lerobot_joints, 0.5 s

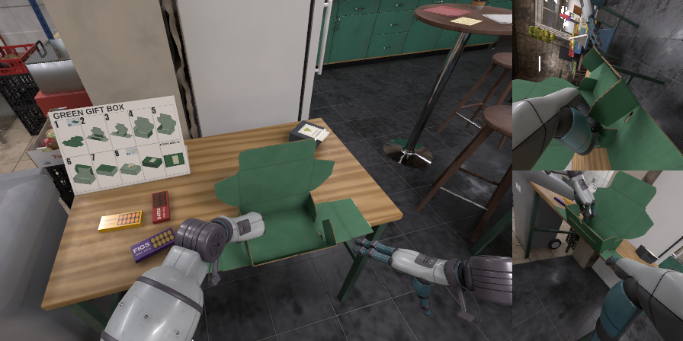R joints 31 71 -57 130 11 -41 55, 454 -238 774, 8 4 -100, 91 41 9, 119, tips 24 -39 140, 37 177 120, 6 189 126. L joints 41 38 -37 105 55 -45 -66, 712 118 832, 64 -1 -77, -4 100 -4, 0, tips 17 -49 152, 29 -65 154, 4 -67 154. Torso joints 509. Base. Camera 243 205 1505, 71 -20 -68, -28 -96 -1
{"right_j1.pos": 30.7, "right_j2.pos": 70.8, "right_j3.pos": -56.6, "right_j4.pos": 129.8, "right_j5.pos": 10.5, "right_j6.pos": -41.2, "right_j7.pos": 54.6, "right_grip.pos": 100, "right_thumb_x.pos": 23.8, "right_thumb_y.pos": -38.7, "right_thumb_z.pos": 140.0, "right_index_x.pos": 37.1, "right_index_y.pos": 176.6, "right_index_z.pos": 119.8, "right_middle_x.pos": 6.3, "right_middle_y.pos": 189.3, "right_middle_z.pos": 126.1, "left_j1.pos": 41.4, "left_j2.pos": 38.4, "left_j3.pos": -37.1, "left_j4.pos": 104.9, "left_j5.pos": 55.4, "left_j6.pos": -45.5, "left_j7.pos": -65.8, "left_grip.pos": 0, "left_thumb_x.pos": 17.2, "left_thumb_y.pos": -49.2, "left_thumb_z.pos": 152.2, "left_index_x.pos": 28.8, "left_index_y.pos": -65.2, "left_index_z.pos": 154.1, "left_middle_x.pos": 4.3, "left_middle_y.pos": -66.7, "left_middle_z.pos": 153.8, "t1.pos": 509.0, "forward.pos": 0.0, "left.pos": 0.0, "turn_left.pos": 0.0}

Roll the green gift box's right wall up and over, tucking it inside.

{"right_j1.pos": 29.5, "right_j2.pos": 61.6, "right_j3.pos": -55.8, "right_j4.pos": 121.6, "right_j5.pos": 2.5, "right_j6.pos": -43.0, "right_j7.pos": 59.3, "right_grip.pos": 100, "right_thumb_x.pos": 23.9, "right_thumb_y.pos": -38.7, "right_thumb_z.pos": 140.0, "right_index_x.pos": 37.1, "right_index_y.pos": 176.8, "right_index_z.pos": 119.5, "right_middle_x.pos": 6.3, "right_middle_y.pos": 189.7, "right_middle_z.pos": 125.7, "left_j1.pos": 41.6, "left_j2.pos": 38.2, "left_j3.pos": -37.4, "left_j4.pos": 104.1, "left_j5.pos": 55.8, "left_j6.pos": -45.8, "left_j7.pos": -65.9, "left_grip.pos": 0, "left_thumb_x.pos": 26.4, "left_thumb_y.pos": -84.5, "left_thumb_z.pos": 134.3, "left_index_x.pos": 28.8, "left_index_y.pos": -41.4, "left_index_z.pos": 142.2, "left_middle_x.pos": 6.4, "left_middle_y.pos": -53.3, "left_middle_z.pos": 147.5, "t1.pos": 508.3, "forward.pos": 0.1, "left.pos": 0.0, "turn_left.pos": 0.0}
